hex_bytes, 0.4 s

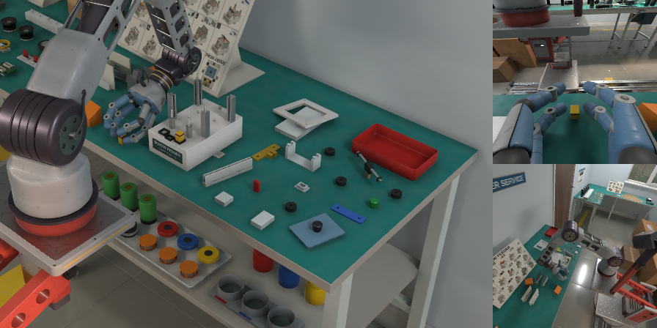R -285 1061 1558, -57 46 -68, -76 0 65, 25, tips 18 -21 147, 18 20 146, -18 21 147, -18 -21 146. Base. Camera 1100, 1 59 80, 100 -2 0

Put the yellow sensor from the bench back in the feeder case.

8037FC8247F45A07F7CC2800800800800800800800800800800800800800800800
